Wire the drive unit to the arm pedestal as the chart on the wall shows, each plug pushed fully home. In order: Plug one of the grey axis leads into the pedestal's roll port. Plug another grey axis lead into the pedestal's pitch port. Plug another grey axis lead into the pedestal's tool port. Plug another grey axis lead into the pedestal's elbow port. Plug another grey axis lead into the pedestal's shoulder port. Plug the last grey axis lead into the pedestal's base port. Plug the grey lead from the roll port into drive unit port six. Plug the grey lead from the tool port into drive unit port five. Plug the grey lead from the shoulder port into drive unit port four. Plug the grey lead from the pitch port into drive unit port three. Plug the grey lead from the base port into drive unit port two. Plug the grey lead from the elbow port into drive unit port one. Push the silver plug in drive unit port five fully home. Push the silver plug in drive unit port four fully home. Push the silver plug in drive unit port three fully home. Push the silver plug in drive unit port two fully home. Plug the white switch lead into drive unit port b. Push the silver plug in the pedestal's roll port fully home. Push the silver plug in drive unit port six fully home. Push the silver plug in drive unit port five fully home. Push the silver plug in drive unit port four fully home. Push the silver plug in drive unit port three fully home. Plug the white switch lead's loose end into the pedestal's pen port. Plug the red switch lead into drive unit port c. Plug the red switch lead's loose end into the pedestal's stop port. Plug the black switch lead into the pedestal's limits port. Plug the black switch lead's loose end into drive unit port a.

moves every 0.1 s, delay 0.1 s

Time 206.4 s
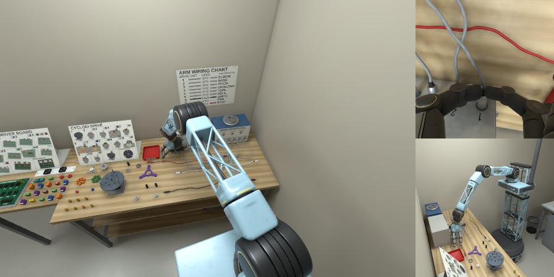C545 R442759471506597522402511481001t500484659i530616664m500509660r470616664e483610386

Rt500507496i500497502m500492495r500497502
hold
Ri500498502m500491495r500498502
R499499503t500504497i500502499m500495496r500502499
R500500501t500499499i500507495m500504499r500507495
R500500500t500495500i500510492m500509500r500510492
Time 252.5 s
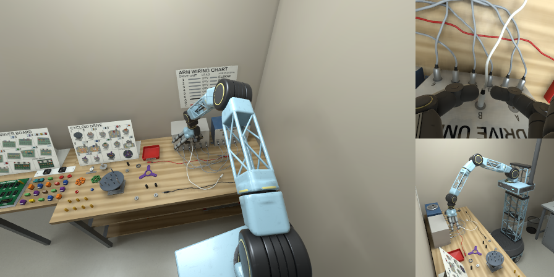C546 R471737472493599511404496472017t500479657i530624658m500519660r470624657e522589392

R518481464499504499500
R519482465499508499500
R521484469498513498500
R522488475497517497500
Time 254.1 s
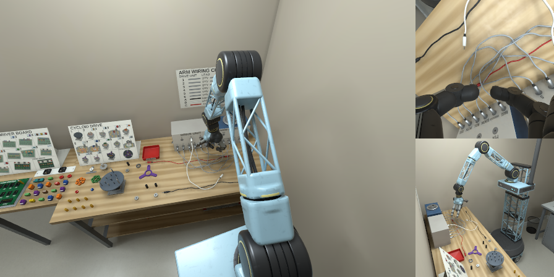C545 R513724445512599501416509554017t500479657i530624658m500519660r470624657e522560378

R533503500499519497500
R533504501498519497500
R532504502498519497500
R533505504498519497500
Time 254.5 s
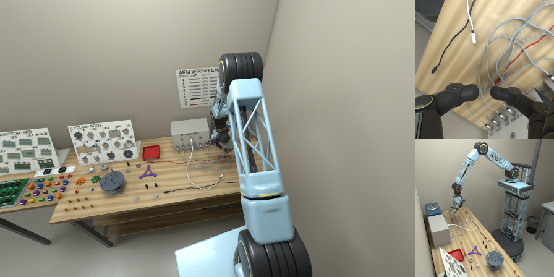C545 R527725445515599496434513574017t500479657i530623658m500519660r470624657e524562380

R532506505499519497500
R532507505498519497500
R531507507498519497500
R532509508498519497500
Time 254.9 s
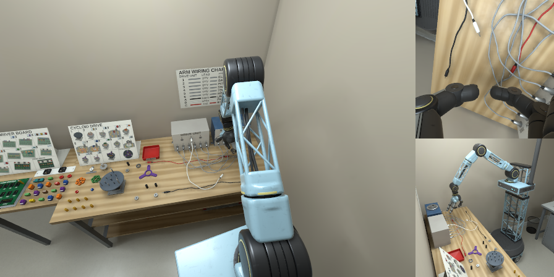C545 R542728447517598488461518590017t500479657i530623658m500519660r470624657e528569384

R533510510499517497500
R536512510499514497500
R539516513500509498500
R541521515
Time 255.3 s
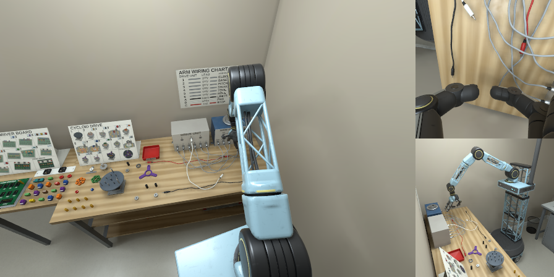C545 R556732451518597482483521596017t500479657i530623658m500519660r470625657e534578389

R532525515
R520526514
R507523510
R501518507
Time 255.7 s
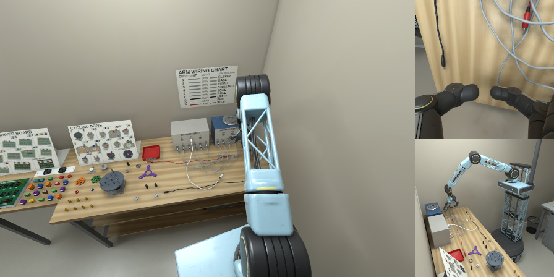C546 R567741456517597481485521596017t500479657i530623658m500519660r470625657e539587393

R499510503
hold
R499500500
hold
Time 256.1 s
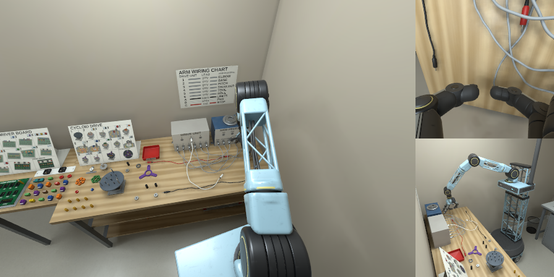C546 R567746458518597482484521596017t500479658i530623658m500519660r470625657e540592395

hold
R500505502
R500510503
R500511504
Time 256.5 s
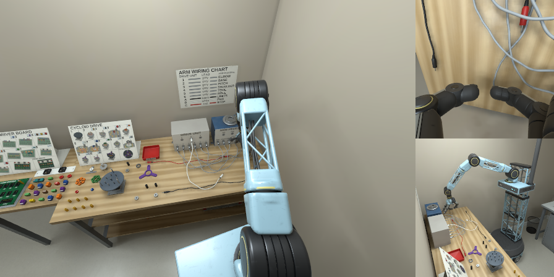C545 R567747458518597482484521597017t500479657i530623658m500519660r470625657e540594395

R500506505
R499500506
R499499506
R499499505
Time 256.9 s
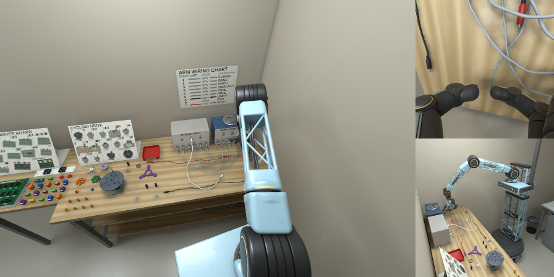C545 R567749460518597482484521597017t500479657i530623658m500519660r470625657e540596396

R499499503
Ri500502498
hold
R500500501
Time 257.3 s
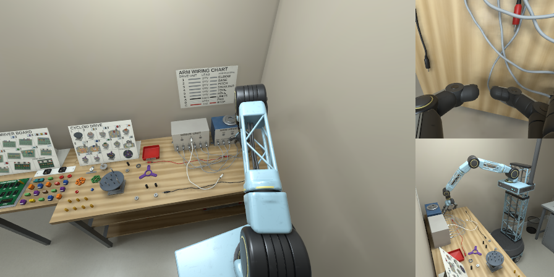C545 R567749462518597482484521597017t500479658i530623658m500519660r470625657e540596396

Ri500503497
hold
R500500501
R500500503i500504496
R500501503
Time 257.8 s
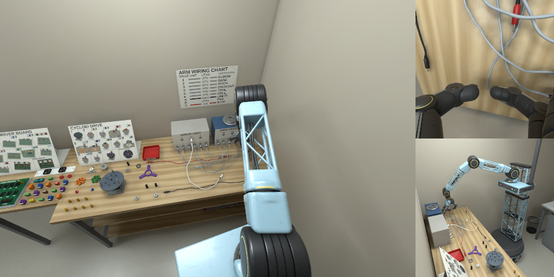C545 R567749462518597482484521597017t500479658i530622659m500519660r470625657e540597396

Ri500505495
hold
Ri500505494
Ri500506494
R500499500i500506493
R500496498i500506493
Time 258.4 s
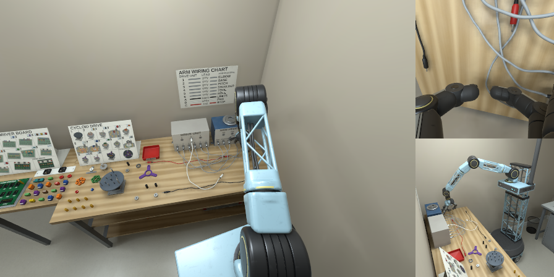C545 R567749463517597483484520597017t500479658i530623659m500519660r470625657e540597396

R500492495499500501500i500506492
R497488490499501505500i500505495
R494486486498502508500i500504497
R494486485498502509500
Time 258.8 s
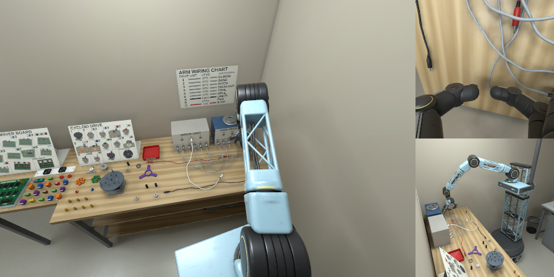C546 R566746460513597482484521597017t500479658i530624657m500519660r470625657e544591394

R494489487498502509500i500500499
R496493493i500499501
hold
hold
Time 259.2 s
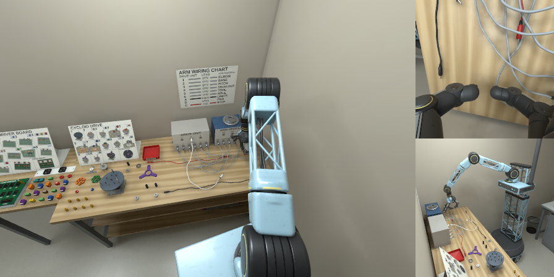C545 R563742456504598480484521597017t500479658i530626656m500519660r470625657e548587393

hold
hold
hold
hold
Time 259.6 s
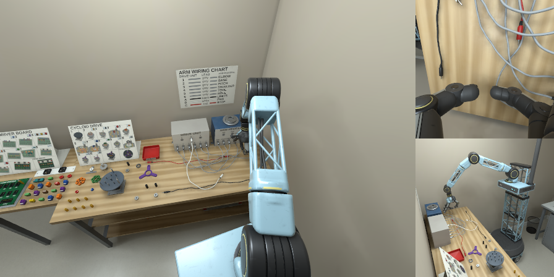C545 R563742456504598479484521596017t500479658i530625657m500519660r470625657e549588393

R500500499
hold
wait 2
Ri500501499m500496503r500487510
Rm500514505r500485512
